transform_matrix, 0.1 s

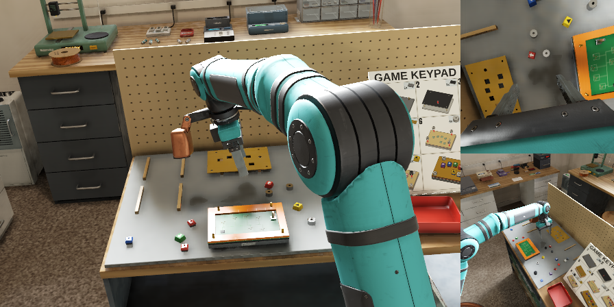R 885 -125 829, -9 -22 -97, -92 38 0, 76. Base. Camera -30 287 1412, 81 -34 -49, -42 -91 -6
matrix: -0.374 -0.923 -0.090 0.885 -0.897 0.385 -0.216 -0.125 0.234 0.000 -0.972 0.829; gripper: 0.076
base: 0.000 0.000 0.000

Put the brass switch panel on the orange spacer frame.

matrix: -0.365 -0.923 -0.121 0.932 -0.873 0.385 -0.299 -0.142 0.323 -0.004 -0.947 0.823
